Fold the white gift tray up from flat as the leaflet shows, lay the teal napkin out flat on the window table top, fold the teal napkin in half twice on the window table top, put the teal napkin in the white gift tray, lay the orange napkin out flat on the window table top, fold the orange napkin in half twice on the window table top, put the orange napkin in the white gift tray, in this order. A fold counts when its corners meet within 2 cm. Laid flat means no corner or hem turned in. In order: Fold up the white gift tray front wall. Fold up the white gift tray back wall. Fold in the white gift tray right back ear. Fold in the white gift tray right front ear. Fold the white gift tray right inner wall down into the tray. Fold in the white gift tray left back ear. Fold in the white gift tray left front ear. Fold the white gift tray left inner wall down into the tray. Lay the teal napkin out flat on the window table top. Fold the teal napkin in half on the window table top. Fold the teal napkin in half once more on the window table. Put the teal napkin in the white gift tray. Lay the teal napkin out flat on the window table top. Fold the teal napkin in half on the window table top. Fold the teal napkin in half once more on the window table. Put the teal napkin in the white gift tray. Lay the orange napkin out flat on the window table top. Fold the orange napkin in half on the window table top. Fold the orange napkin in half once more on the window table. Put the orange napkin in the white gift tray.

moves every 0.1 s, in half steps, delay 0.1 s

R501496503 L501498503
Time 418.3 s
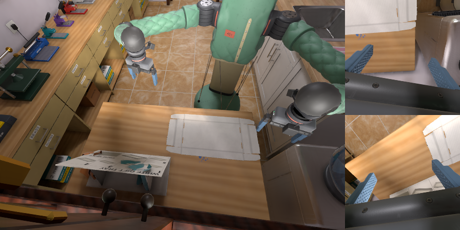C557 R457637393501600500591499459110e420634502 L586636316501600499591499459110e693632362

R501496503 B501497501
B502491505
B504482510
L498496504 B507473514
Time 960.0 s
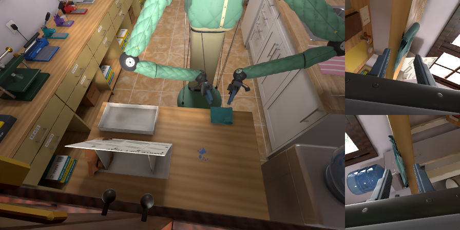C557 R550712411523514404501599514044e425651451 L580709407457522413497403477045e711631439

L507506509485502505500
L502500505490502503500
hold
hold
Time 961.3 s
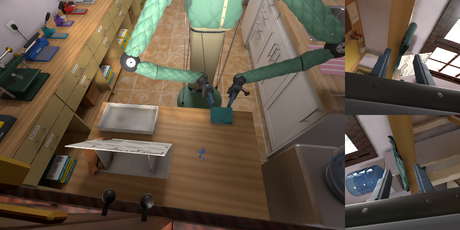C557 R552712405523514404501599514044e427650448 L579711403454512412500401487045e709634439

R503496477 L490500481
R504496480e510492487 L490498481e487496484
R504498484500500500496 L493498484
R503498488 L496498488
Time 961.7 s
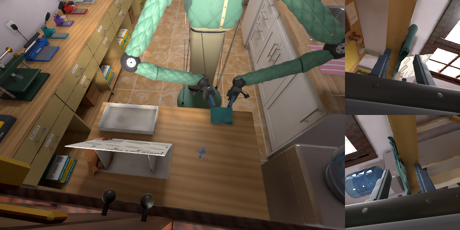C557 R553712400523514404501599514047e429649446 L578711398454512412500401487045e707634437

hold
hold
hold
hold
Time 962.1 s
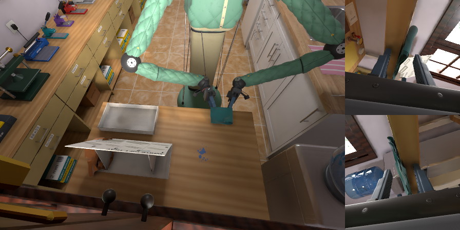C557 R554712398523514404501599514043e429649446 L577711396454512412500401487045e706634437

hold
L497498501500500500460
L497496501500500500460
L499496502500500500460
L499496502500500500470
hold
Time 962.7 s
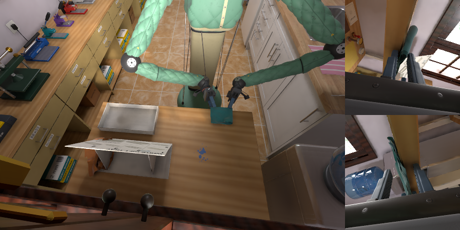C557 R554712398523514404501599514043e429649446 L577711396454512412500401487009e706634437

hold
L499498502
hold
R499498502500500500460
R499498502500500500460
R497498501498500499460
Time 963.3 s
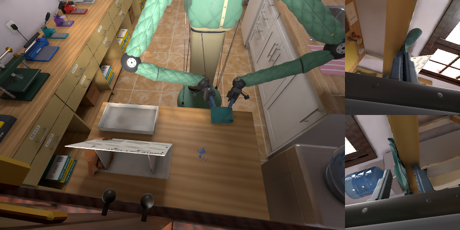C557 R554712398523514404501599514043e429649446 L577711396454512412500401487003e706634437

R497498501498500499466
hold
hold
hold
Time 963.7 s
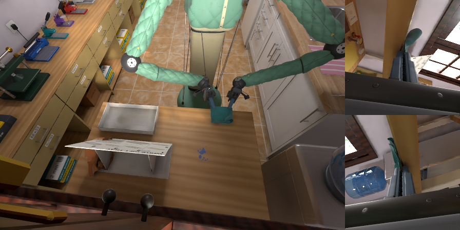C557 R554712398523513403501599514003e429649446 L577711396454512412500401487003e706634437

hold
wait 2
R500490500504500500500 L498490504503500499500
R499484502507500499500 L498484506505500498500
R500480504507500499500 L499480508507500499500
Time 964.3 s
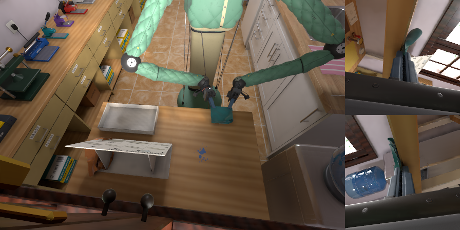C557 R554712398523514404501599515003e429649446 L577711396454513412500401486003e707633437

R500480504507500499500 L500480506509500499500
R498476499513500499500e492476488 L498476499514500497500
R498470495520500497500 L496472494520500497500
R497468492525500497500 L497470492525500497500e510456485
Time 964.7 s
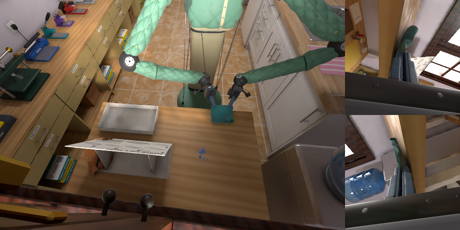C557 R554708398523521405502597522003e427646445 L577707396455520413498402479003e709629437

R497470492525500497500 L499470493527500496500
R496468488525500497500 L496468488527500496500
R496466483527500496500e485454479 L495468485525500497500
R497466481527500496500 L497466481525500497500
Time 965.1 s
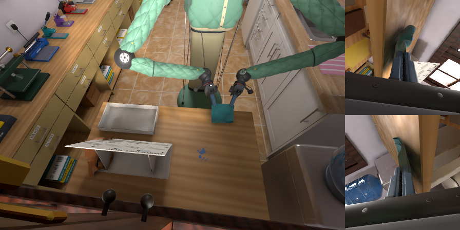C557 R553702396523538410504592540003e423638443 L577701394455537418496408460003e712620434

R497470481527500498500 L497466480527500496500e500440474
R497468481527500498500 L495466481527500496500
R495466481527500496500 L494466483527500496500
R493464480526500495500 L493466484527500496500
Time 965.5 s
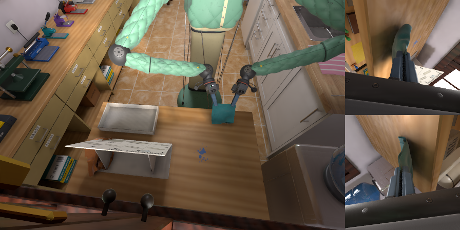C557 R553695392524554420506582557003e420628439 L577694389457553427494418443003e713609430

R492462482525500497500e489440478 L492462484525500497500
R490462483525500497500 L490462481525500497500
R490462483525500497500 L491460479525502497500e481430466
R490460483525500497500 L490458481526502495500
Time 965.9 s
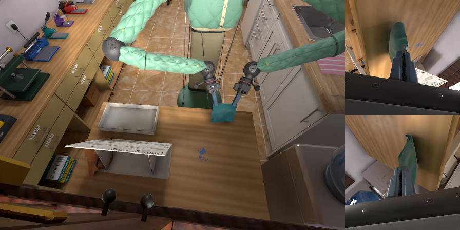C557 R552688387526568431508570571003e417616435 L575687385458567438493430429003e712597426

R490458483525498497500 L487456484526500495500
R479456487525498497500e484432491 L477454488525500497500
R468452494525500497500 L466452493523500496500
R463448496525500497500 L461448495523500496500
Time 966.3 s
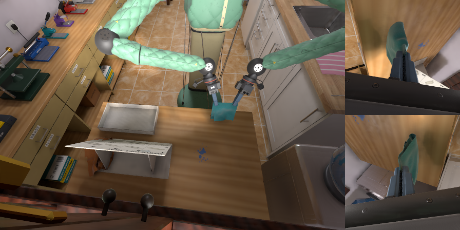C557 R549680383527578444509556583003e414604433 L573678381459578452491444417003e708582420

R460452497523500496500 L458452496523500496500
R445460503516500498500 L444460501518500499500e439450454
R429468510512500498500 L426468507512500498500
R419474515507500499500 L418474512507500499500
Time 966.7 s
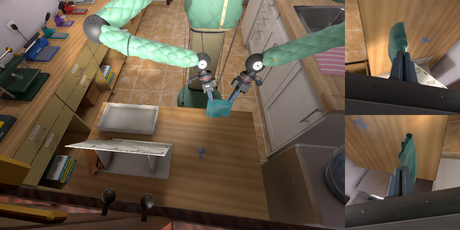C557 R540670382529586457510542590003e406591437 L563669380460585465490458410003e698569411

R417478514507500499500e443468555 L417478514505500498500e419490450
R415484513 L419486515
R416492516 L419494513502500501500
R418498516 L421498513e417510460
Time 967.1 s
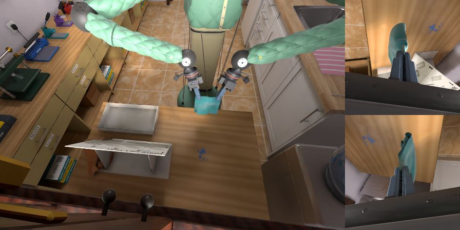C557 R522666385530587461511537592003e393584450 L546665382462587468490462408003e682567401

R421498513 L423498514
R422498512 L421498513
R424500512e463488559 L423498514
R422500512 L423498514e414510472
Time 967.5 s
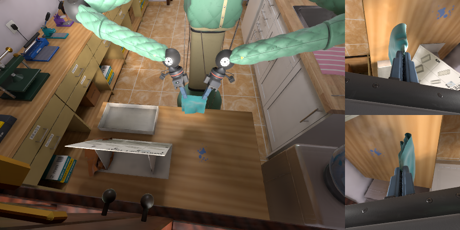C557 R505666388530587461510537592003e382582466 L528665384461587469490462408003e666569394

R426498513 L423496514
R429498515 L427494516
R435502517 L432498518
R438496516 L435496517e424508486
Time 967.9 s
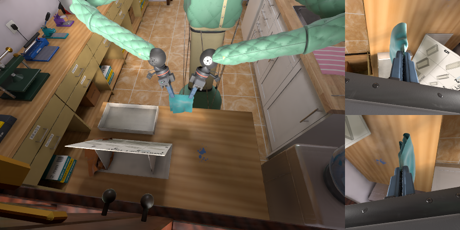C557 R488666390530587461510537592003e374579481 L511665387461587469490462408003e649571389

R438494516 L438496516
R445494512 L449496514
R463494507e494490521 L465494507
R483496504 L483498506
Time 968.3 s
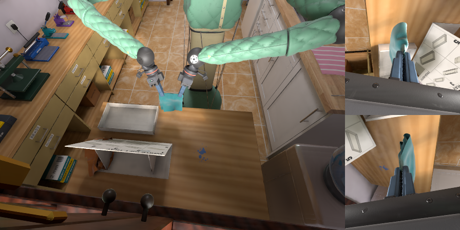C557 R474666393530587461511537592003e369578494 L497664390462587469490462408003e635572386

hold
hold
hold
hold
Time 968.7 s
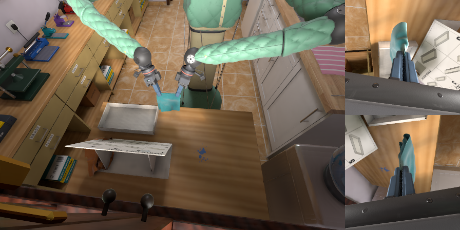C557 R472666393530587461510537592003e368577496 L495665391461587469490462408003e633572386

hold
L503496503
R504496502
R506496502 L506498502
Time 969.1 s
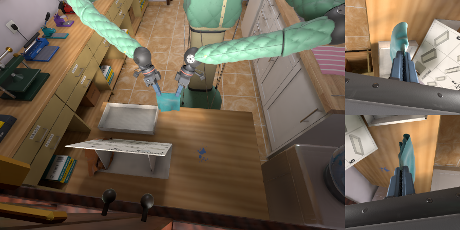C557 R471666393530587461511537592003e368577496 L495664391461587469490462408003e633572386

hold
hold
hold
hold
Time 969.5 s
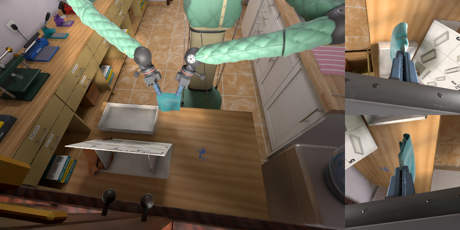C557 R472666393530587461510537592003e368577496 L495665391461587469490462408003e633572386

B501498500
B503492500
B504486500
B506480500
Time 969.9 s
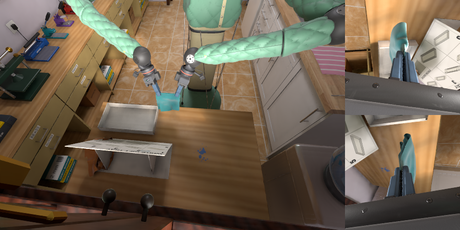C557 R470665393530587461510537592003e367577496 L494664390461587469490462408003e631572385

B509473500
B511467500
B512463500
B513460499
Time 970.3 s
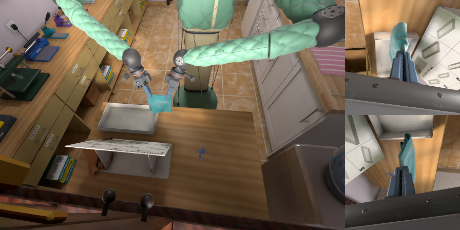C557 R457666390530587461511537592003e355577494 L480665388461587469490462408003e619572383

B514455499
B515452500
B516450500
B516450499
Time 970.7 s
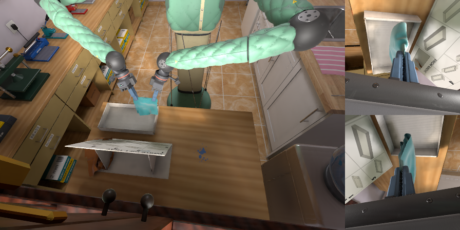C557 R437666387530587461511537592003e336577490 L461664384461587469490462408003e601572380

R502498501 B516450499
B515452500
B515453500
B514456500
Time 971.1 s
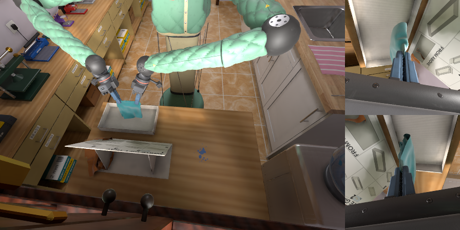C557 R415666382530587461511537592003e314577486 L438665380461587469490462408003e579572376

B513459500
B511464500
B510469499
B508475499
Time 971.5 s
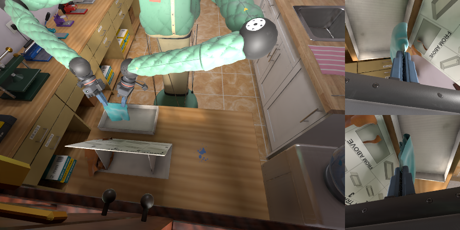C557 R398666379530587461511537592003e297577483 L421665377461587469490462408003e561572372

B506481500
B504488500
B502494500
hold
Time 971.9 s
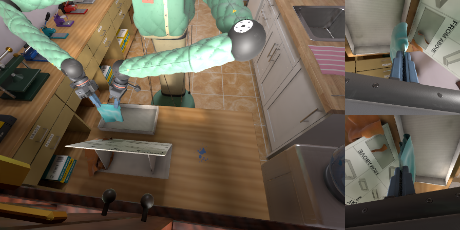C557 R390666378530587461511537592003e288577481 L414665376461587469490462408003e553572371

hold
hold
hold
R499498502 L499498502
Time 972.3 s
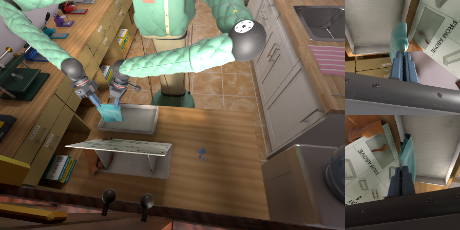C557 R391665378530587461511537592003e287577481 L414664376461587469490462408003e552572370

hold
hold
hold
R499510502 L499510502
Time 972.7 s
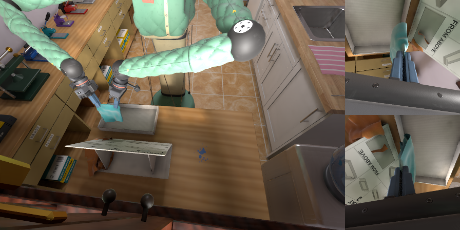C557 R390666378530587461511537592003e287577481 L414665376461587469490462408003e551572370

R495524502 L495522502
R492530503 L490528503
R494526504 L490528504
R494526504 L491530505
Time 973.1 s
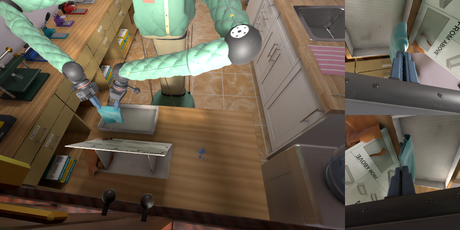C557 R389671378530587461511537592003e287579481 L412670376461587469490462408003e550575370

R494526504 L495526502
R496526498498500499500 L498524495
R499524491 L500524489497500501500e485516500
R501524487497500501500 L501524487
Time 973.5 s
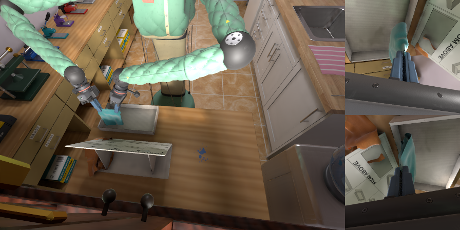C557 R387677378530587461511538592003e288581481 L411676375461587469490462408003e548581370

R501522487 L501522487497500501500
R500520494496500500500 L500522494496500500500
R501518503493500501500 L501518503494500500500
R501518507493500501500 L501518507493500501500
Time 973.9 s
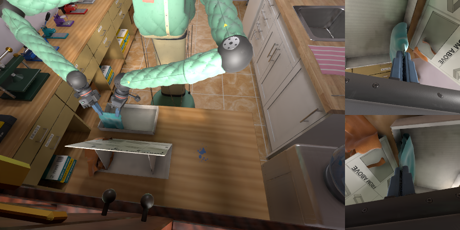C557 R387682375530586458511540591003e288583479 L410681372461586466490459409003e546584371

R506516507493500501500 L503516510493500501500
R506520511493500501500 L506520513493500501500
R506524517491500501500 L507524520491500501500
R505526519491500501500 L506526522491500501500
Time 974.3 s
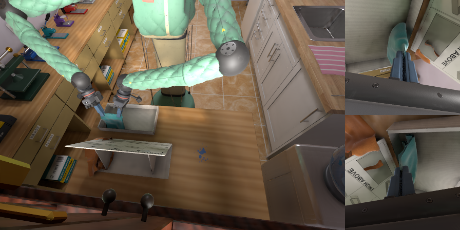C557 R387687377529584454510545589003e288586480 L411686374460583462490455411003e546589371

R505524519493500501500 L504524521493500501500e484528502
R504524521493500501500e503518499 L504526521493500501500
R504526523493500501500 L505526519493500501500
R504522521493500501500 L505524519493498501500
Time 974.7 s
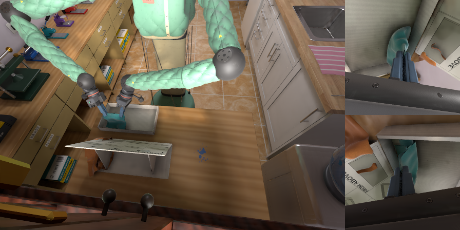C557 R388693381529581449510550586003e288591482 L411692379459581457490449414003e545595372

R505524524493500501500 L504526521493498501500
R505522524493500501500 L504524523493500501500
R505524524494500500500 L504522523494500500500
R506524522494500500500 L504524523494500500500
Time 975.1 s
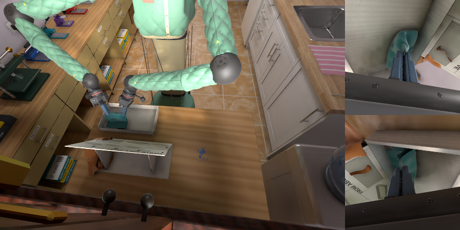C557 R389699385528579445509554583003e288595485 L412698383459578453491445417003e544602373

R505524524493500501500 L503522520493500501500
R504520521493500501500 L503518520495500502500
R503514519 L504514521496500500500e486516503
R503514519496500500500 L505512519496500500500
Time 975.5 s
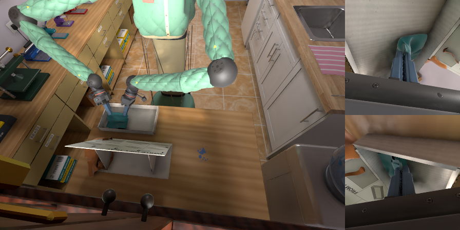C557 R389704390528576442509558581003e288599489 L412703387459576450492442419003e542608374

R506516517496500500500 L505512519496500500500
R504514517496502500500 L508514518496500500500
R504512517496502500500 L508514518496500500500
R504506512496500500500 L504508512496500500500
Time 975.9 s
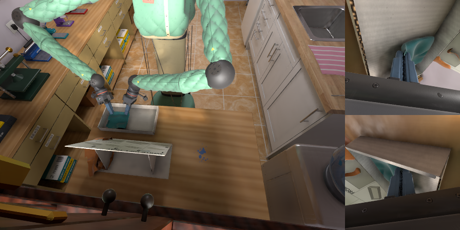C557 R389708393527575439510561579003e288602491 L413706391459574447492439421003e541611375

hold
hold
hold
hold
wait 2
